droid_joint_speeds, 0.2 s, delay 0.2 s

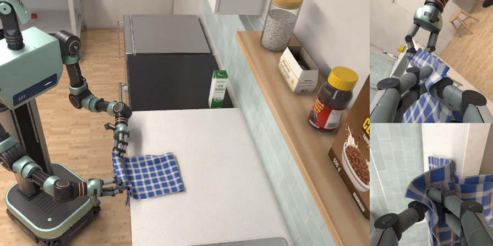R joints 25 0 76 71 -59 110, 683 -45 962, 56 81 -17, -10 -14 -99, 0, tips 0 -7 146, 12 4 148, -12 5 147. L joints 0 2 111 63 -60 -24, 552 69 965, 61 -76 -22, -53 -18 -83, 0, tips 0 5 146, 12 -6 147, -12 -6 148. Torso joints 700. Camera 1348 -702 2194, -38 62 -68, 80 59 9

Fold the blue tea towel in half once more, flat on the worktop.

[-0.08, 0.05, -0.04, 0.18, 0.03, -0.17, 1.00, 0.000, 0.000, 0.000, 0.000, 0.000, 0.000, 0.000, 0.000, 0.000, -0.03, -0.02, -0.08, 0.10, -0.04, -0.28, 1.00, 0.000, 0.000, 0.000, 0.000, 0.000, 0.000, 0.000, 0.000, 0.000, 0.000]
